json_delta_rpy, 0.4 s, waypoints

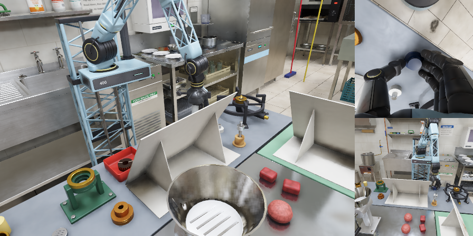R 556 263 26, -4 7 -100, -58 81 8, 41, tips 0 -33 175, 30 25 178, 0 31 178, -30 24 178. Camera 1333 -410 587, -72 50 -48, 59 80 -5

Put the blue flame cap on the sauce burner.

{"arm": {"position": {"x": 1.6, "y": -1.2, "z": 0.1}, "grip": 0.14, "thumb": {"thumb_x": 0.0, "thumb_y": 4.5, "thumb_z": -1.0}, "index": {"index_x": 0.0, "index_y": 0.0, "index_z": -1.0}, "middle": {"middle_x": 0.0, "middle_y": -6.2, "middle_z": -1.0}, "ring": {"ring_x": 0.0, "ring_y": -0.7, "ring_z": -1.0}}}
